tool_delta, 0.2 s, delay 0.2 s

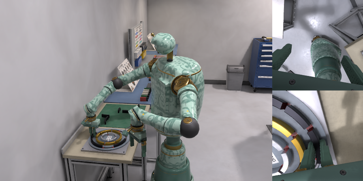R -333 919 1582, 0 100 0, -97 0 26, 12. L -14 781 1178, 0 100 0, -52 0 86, 110. Base. Camera 1804, -1 35 94, 100 3 0

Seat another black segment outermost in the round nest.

R500499500500500500513 L500500500
